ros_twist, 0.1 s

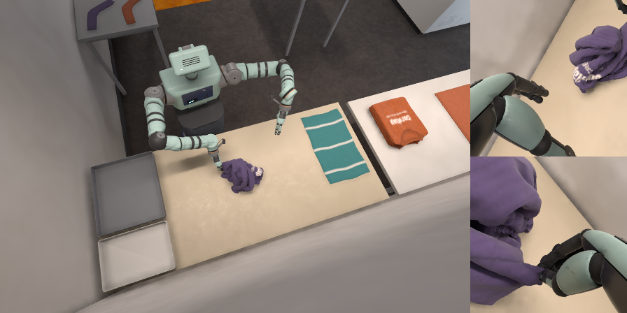R 498 -30 103, 0 0 -100, 99 -10 0, 0, tips 11 43 100, 20 47 105, 5 45 104. L 458 357 282, 0 -1 -100, -86 51 0, 81, tips 13 10 103, 18 -89 104, 3 -90 105. Base. Camera 911 -134 1430, -30 16 -94, 39 92 3

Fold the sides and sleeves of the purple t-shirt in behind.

right_twist: {linear: {x: 0.015, y: 0.002, z: 0.145}, angular: {x: -0.01, y: -0.19, z: 0.09}}
right_gripper: {position: 0.000}
right_thumb: {thumb_x: 0.000, thumb_y: 0.000, thumb_z: 0.000}
right_index: {index_x: 0.000, index_y: 0.000, index_z: 0.000}
right_middle: {middle_x: 0.000, middle_y: 0.000, middle_z: 0.000}
left_twist: {linear: {x: -0.005, y: 0.003, z: 0.011}, angular: {x: -0.05, y: -0.06, z: -0.13}}
left_gripper: {position: 0.081}
left_thumb: {thumb_x: 0.000, thumb_y: 0.000, thumb_z: 0.000}
left_index: {index_x: 0.000, index_y: 0.000, index_z: 0.000}
left_middle: {middle_x: 0.000, middle_y: 0.000, middle_z: 0.000}
cmd_vel: {linear: {x: 0.000, y: 0.000}, angular: {z: 0.00}}
